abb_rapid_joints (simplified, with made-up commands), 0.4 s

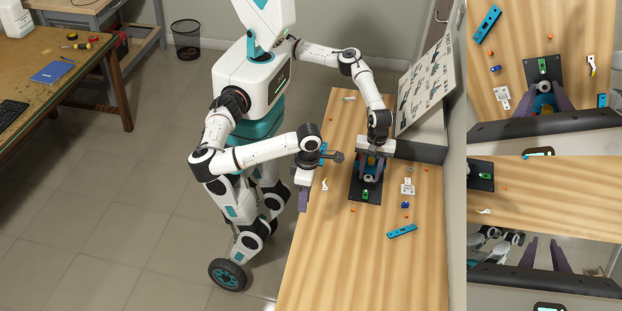R joints 115 75 -94 102 -79 108 18, 401 -419 1061, 0 0 -100, 17 -99 0, 33. L joints 97 -8 -106 51 -74 81 -23, 530 -64 914, 0 -1 -100, -98 -17 0, 44. Torso joints 355. Base. Camera 672 -1340 2110, -36 65 -67, 89 45 -4
T_ROB_R: MoveAbsJ [115.3,75.0,-94.0,101.7,-79.3,108.4,18.5], v10, fine, tool0;
T_ROB_R: g_MoveTo 32.8;
T_ROB_L: MoveAbsJ [97.1,-8.2,-105.9,51.4,-73.7,81.0,-22.6], v10, fine, tool0;
T_ROB_L: g_MoveTo 43.6;
Set_torso [355.1];
Set_base [0.0,0.0,0.0];

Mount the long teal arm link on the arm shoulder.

T_ROB_L: MoveAbsJ [103.0,-5.9,-104.8,54.2,-69.9,84.5,-22.5], v150, fine, tool0;
